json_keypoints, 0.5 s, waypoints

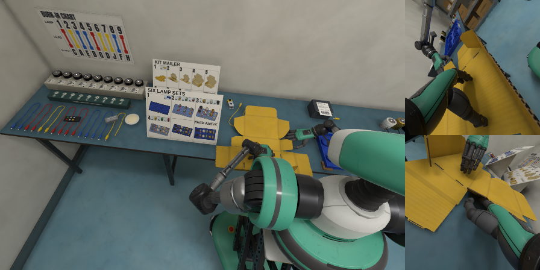R 523 -147 787, -1 7 -100, -7 100 7, 46, tips 63 86 74, 26 142 99, 5 152 103, -18 145 97, -40 123 85. L 377 81 816, 27 0 -96, -13 99 -3, 96, tips 17 14 122, 20 -99 126, 4 -106 126, -12 -107 122, -28 -105 102. Base. Camera -172 385 1746, 58 4 -82, 13 -99 5
{"right": {"points": [523.7, -155.9, 906.5, 525.2, -180.3, 784.5, 520.7, -114.7, 789.1], "thumb": [63.0, 86.3, 74.1], "index": [26.3, 142.3, 98.6], "middle": [4.8, 152.0, 103.4], "ring": [-18.1, 145.4, 97.0], "little": [-40.0, 122.9, 84.9]}, "left": {"points": [343.9, 80.7, 931.5, 369.3, 138.7, 814.2, 384.1, 23.7, 818.0], "thumb": [17.2, 13.7, 121.6], "index": [19.6, -99.0, 125.7], "middle": [4.4, -106.2, 125.5], "ring": [-12.2, -106.7, 121.9], "little": [-27.9, -104.6, 102.1]}, "base": [0.0, 0.0, 0.000]}

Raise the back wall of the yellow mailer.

{"right": {"points": [512.7, -136.7, 917.8, 514.7, -161.4, 795.6, 509.7, -94.5, 800.6], "thumb": [63.1, 86.2, 74.1], "index": [27.0, 143.1, 97.3], "middle": [5.6, 154.3, 101.1], "ring": [-17.6, 146.3, 95.8], "little": [-40.1, 122.9, 84.8]}, "left": {"points": [342.2, 80.7, 923.3, 367.7, 132.2, 806.1, 379.9, 30.4, 809.0], "thumb": [17.7, 8.7, 122.6], "index": [23.1, -90.9, 128.1], "middle": [5.1, -106.1, 124.8], "ring": [-12.1, -106.0, 121.7], "little": [-28.3, -104.9, 101.8]}, "base": [-0.1, 0.0, 0.000]}
